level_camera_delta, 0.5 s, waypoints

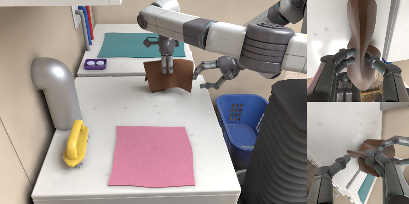R 175 542 841, -79 59 17, -58 -81 12, 32, tips 0 -25 145, 12 24 147, -12 24 147. L 58 519 889, 8 99 12, 11 -13 99, 19, tips 0 23 145, 12 -13 146, -12 -14 146. Camera 631, 0 61 79, 100 0 0

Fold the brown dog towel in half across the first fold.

R500500500t500500500i500500500m500501500 L496465544519491499485t500493498i500506499m500502499
